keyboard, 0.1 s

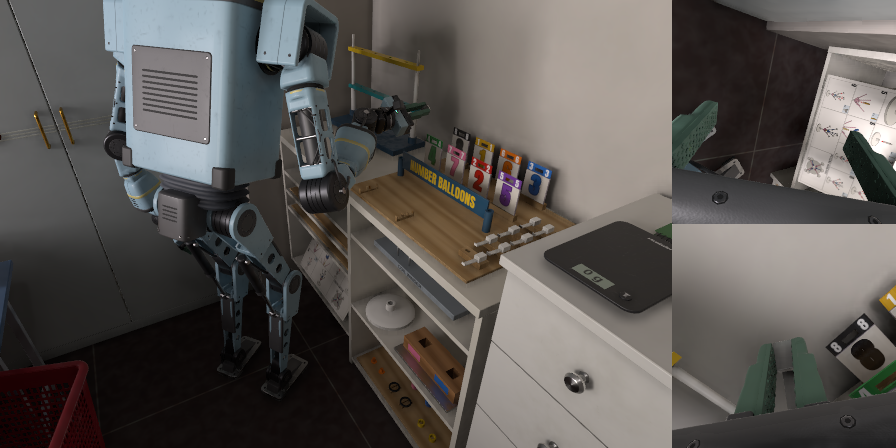R 253 449 1314, 89 -4 46, 40 55 -73, 15. L -533 994 1411, 45 80 39, 72 -58 37, 110. Base. Camera 1435, -1 55 84, 100 3 0

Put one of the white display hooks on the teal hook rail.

R> a8 r1 w22 k3 q1 j1 x15
